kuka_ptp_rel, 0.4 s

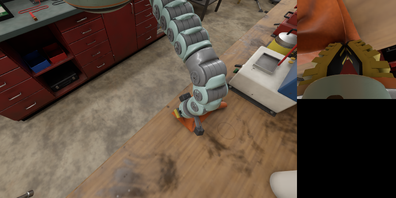R joints 95 26 -13 -2 -5 -31 -1, 341 -388 29, -13 30 -95, -91 -40 0, 0. Torso joints 737. Camera 202 -629 522, -1 52 -85, 100 2 0

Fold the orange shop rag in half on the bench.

PTP_REL {A1 -0.38, A2 -0.10, A3 0.53, A4 -0.47, A5 -2.29, A6 0.80, A7 -6.75}
